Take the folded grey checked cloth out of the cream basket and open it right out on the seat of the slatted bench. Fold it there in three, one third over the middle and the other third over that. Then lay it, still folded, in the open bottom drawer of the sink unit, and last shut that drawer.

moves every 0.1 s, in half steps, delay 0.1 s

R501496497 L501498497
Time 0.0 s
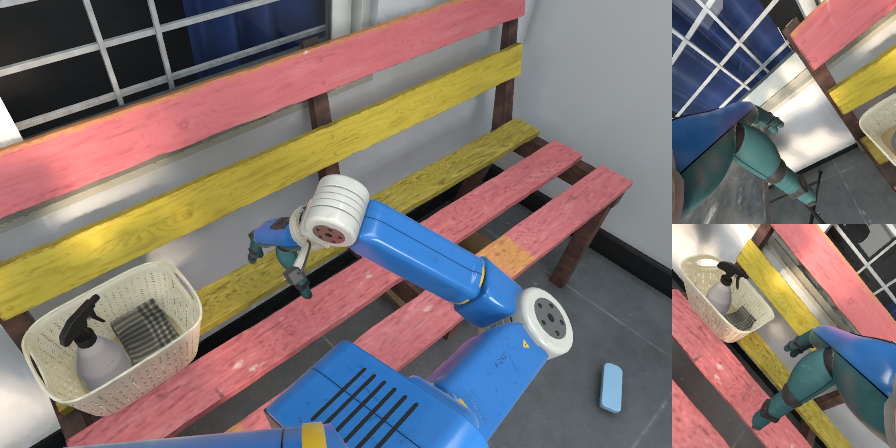C545 R479653373500600500423500564096t515488623i521606624m504606625e569645342 L357630324500600500577500436096t515512623i521394624m504394625e361614232

B499498499
B498492498
R502498499 B495483496
B492474494
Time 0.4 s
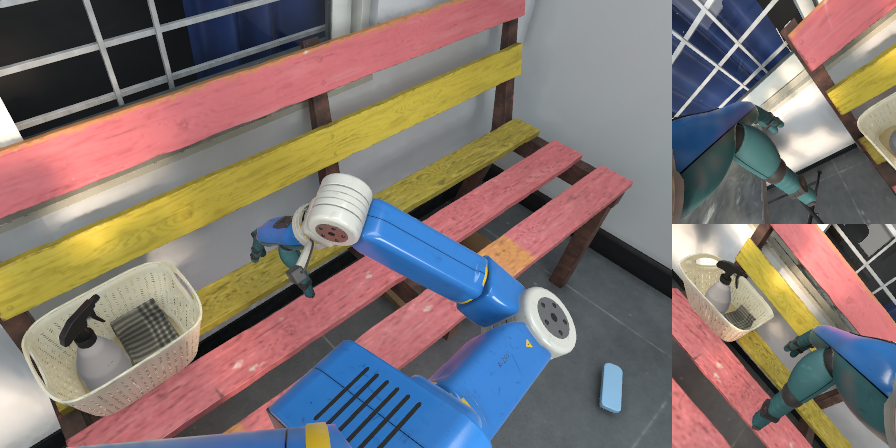C545 R480653373500600500423500564096t515488623i521606624m504606625e570645343 L358630324500600500577500436096t515512623i521394624m504394625e362615233

B490466492
L506494503 B488458491
B485452489
B483446487
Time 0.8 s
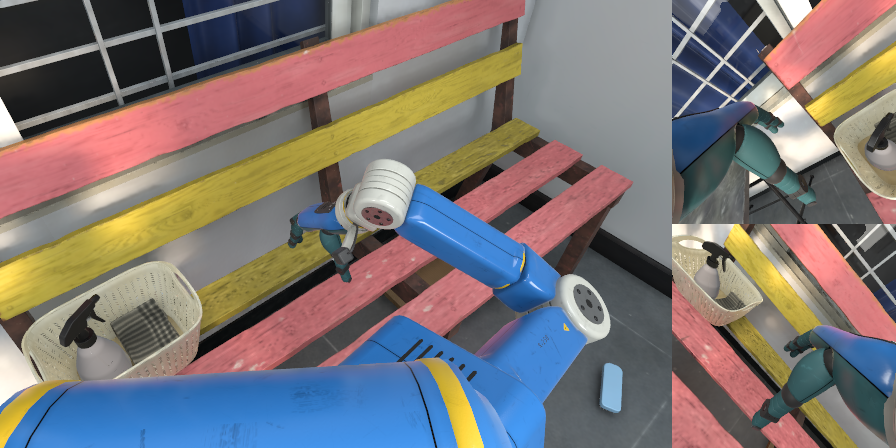C545 R498653383500600500425500566096t515488623i521606624m504606625e585645349 L375630337500600500575500434096t515512623i521394624m504394625e374614244

B482441486
B481437485
B479434484
B478431484
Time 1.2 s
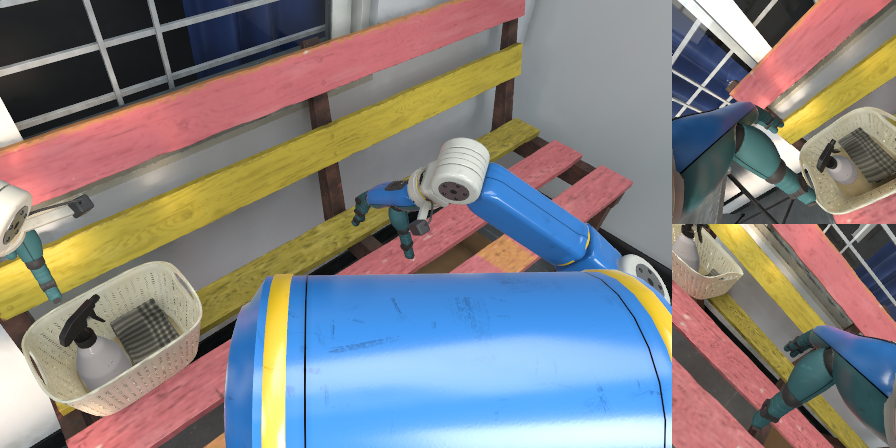C545 R527653397500600500428500569096t515488623i521606624m504606625e611645358 L402630356500600500572500431096t515512623i521394624m504394625e396614263

B479431484
B479432484
B480434484
B480436485
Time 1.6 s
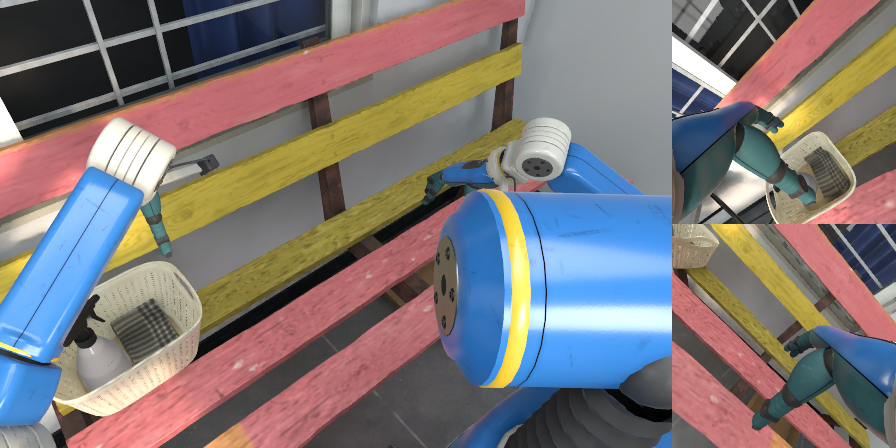C545 R557653410500600500431500572096t515488623i521606624m504606625e642645369 L430630375500600500569500428096t515512623i521394624m504394625e423614283

B481439486
B483445487
B485450488
B487457489
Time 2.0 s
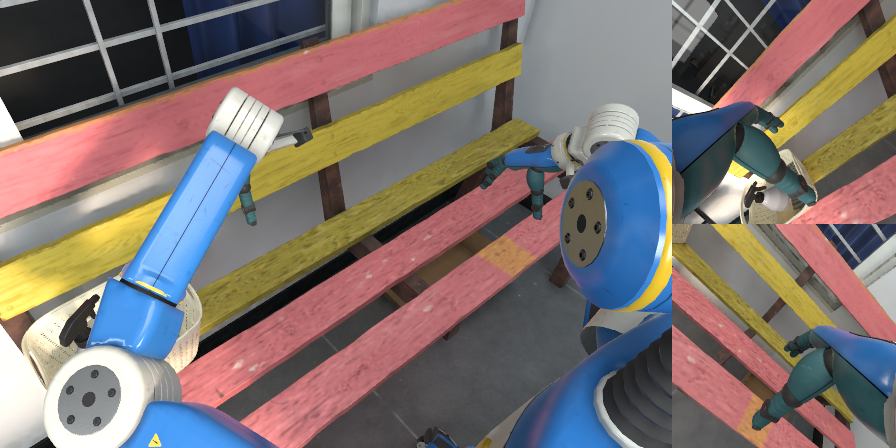C545 R590653423500600500434500575096t515488623i521606624m504606625e671645377 L462630393500600500566500425096t515512623i521394624m504394625e448614301

B489464491
B491472493
B494481495
B497489498
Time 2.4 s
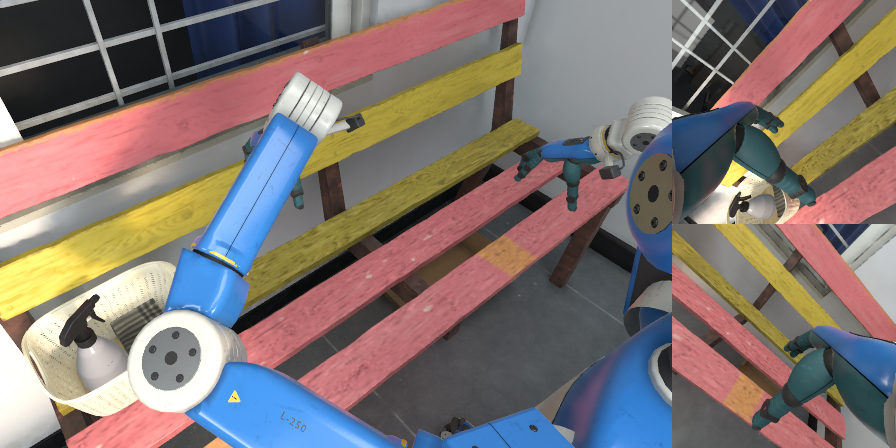C545 R607653428500600500436500577096t515488623i521606624m504606625e688645381 L478630402500600500564500423096t515512623i521394624m504394625e463615310

hold
hold
hold
hold
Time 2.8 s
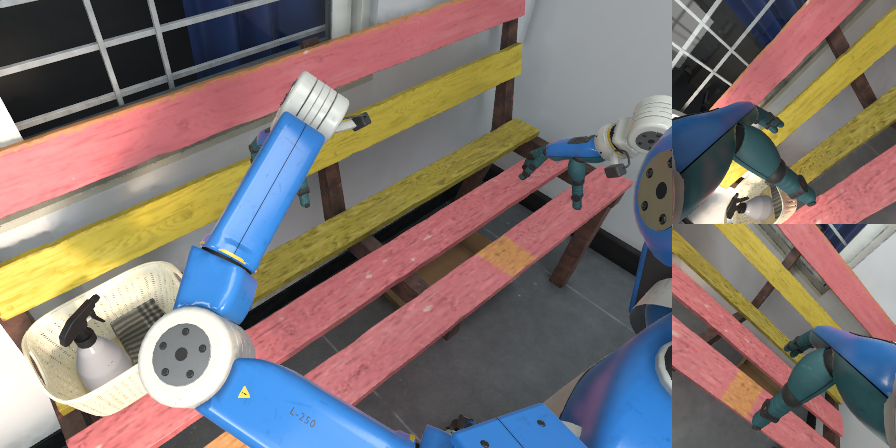C545 R608653429500600500436500577096t515488623i521606624m504606625e691645382 L479630403500600500564500423096t515512623i521394624m504394625e466615312

hold
hold
hold
hold
R472512494499496498500t500510501i500490501m500489500 L469504489t500490501i500510501m500511500
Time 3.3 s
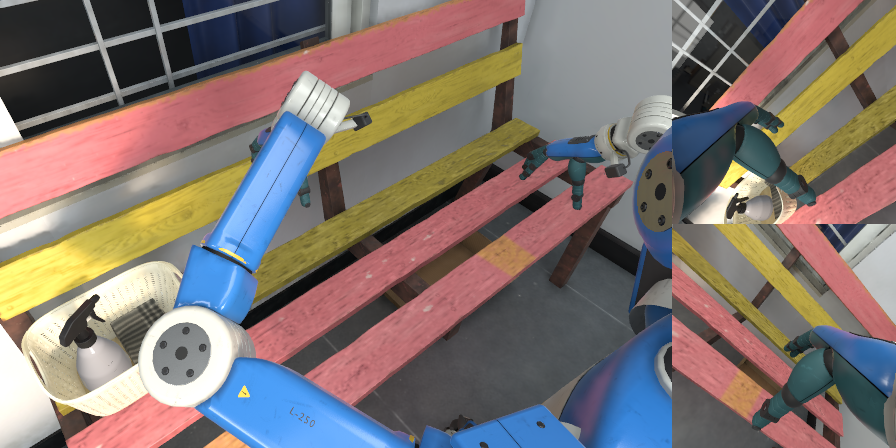C545 R608653429500600500436500577096t515488623i521606624m504606625e691645382 L480630403500600500564500423096t515512623i521394624m504394625e466614313

R446526492498492496500t500512501i500488501m500488500 L441510481t500489501i500512501m500512500
R432532491498490496500t500513501i500487500m500488500 L423514477t500487501i500513500m500512500
R432532491497490499500t500512500i500489500m500488500 L424512476t500488500i500511500m500512500
R432534491497490499500t500512500i500488500m500488500 L424512476500502500500t500488500i500512500m500512500
